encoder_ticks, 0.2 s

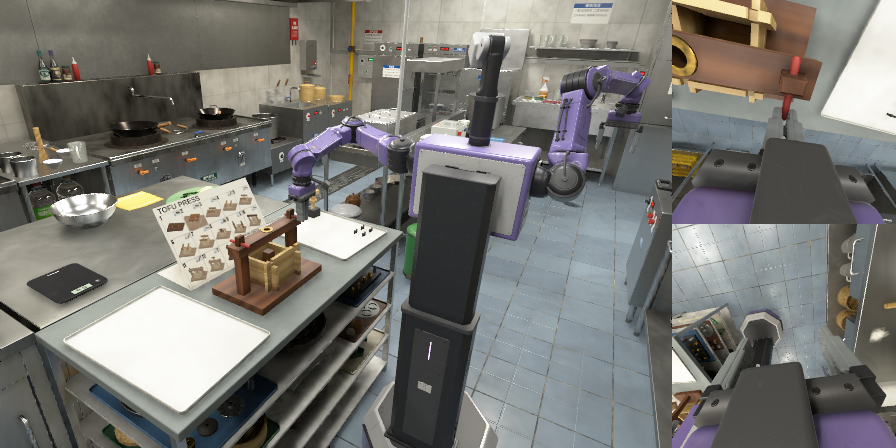R joints 153 -8 -29 77 50 -100 4, 528 -363 458, 0 0 -100, 0 -100 0, 94. L joints 102 58 -97 126 118 -100 -64, -138 514 219, 0 0 -100, 100 -1 0, 9. Torso joints 839. Base. Camera -1225 -269 805, 78 46 -42, 52 -86 2
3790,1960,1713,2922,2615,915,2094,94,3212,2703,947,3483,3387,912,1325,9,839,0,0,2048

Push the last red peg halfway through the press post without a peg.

3790,1960,1713,2922,2615,915,2094,94,3215,2701,947,3469,3385,915,1340,6,839,0,0,2048
